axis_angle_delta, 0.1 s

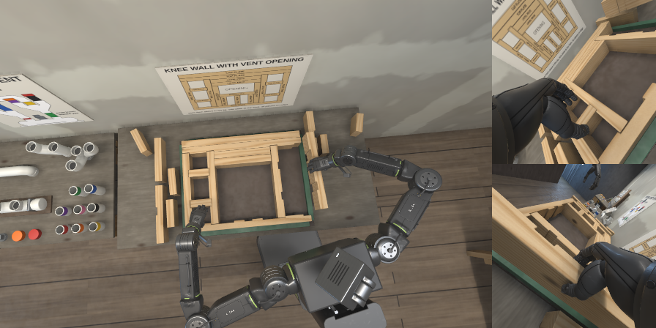R 443 -149 187, -3 4 -100, 17 99 3, 32, tips 12 17 104, 18 61 105, 3 62 105, -11 62 102, -22 61 92. L 384 421 249, 0 -1 -100, -88 48 0, 48, tips 13 -9 104, 18 -70 105, 3 -69 105, -10 -70 102, -23 -72 92. Base. Camera 322 238 1460, 19 -6 -98, -29 -96 0

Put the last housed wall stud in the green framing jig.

right position: -1.1 3.3 0.2; rotation: 0.77 0.53 -0.36 1.2; gripper: 1.7; thumb: 0.2 3.7 -1.6; index: -0.1 -2.1 -0.6; middle: 0.1 -1.3 -0.4; ring: 0.0 -0.6 -0.1; little: 0.1 -0.2 0.0
left position: 0.0 0.0 0.0; rotation: -0.98 -0.18 -0.01 0.1; gripper: 4.8; thumb: 0.0 0.0 0.0; index: 0.0 0.0 0.0; middle: 0.0 -0.1 0.0; ring: 0.0 -0.1 0.0
base: 0.0 0.0 0.0
